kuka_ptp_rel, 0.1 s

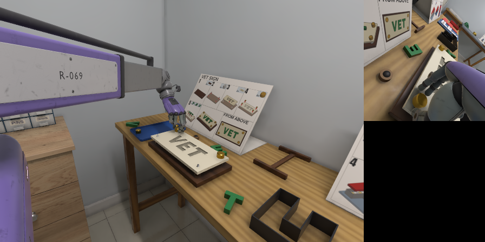R joints -39 82 289 -28 -106 128, 652 373 68, 0 0 -100, -2 -100 0, 33, tips 15 23 122, 24 71 123, 6 71 123, -8 30 71, -17 30 63. Torso joints 701. Base. Camera 186 -230 391, 59 73 -36, 78 -62 2

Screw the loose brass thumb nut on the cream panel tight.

PTP_REL {A1 -0.06, A2 -0.02, A3 -0.5, A4 -0.19, A5 0.18, A6 -0.40}
GRIP(32.1)
SET_ring({ring_x 0.1, ring_y 0.5, ring_z 1.9})
